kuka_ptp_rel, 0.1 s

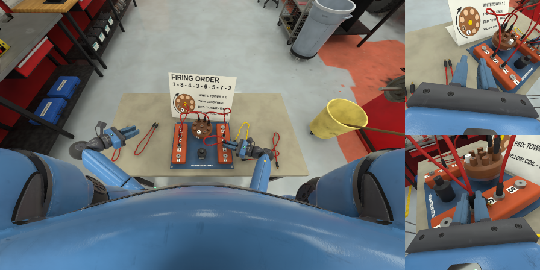R joints 27 -12 93 -105 90 -99, 412 -141 85, 40 88 -26, 91 -42 0, 14. L joints 53 -1 115 67 -105 110, 431 349 223, 66 -61 -44, -68 -73 0, 23. Torso joints 806. Base. Head 0 63. Camera 92 1 832, 45 0 -89, 0 -100 0

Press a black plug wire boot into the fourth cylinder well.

R: GRIP(0.0)
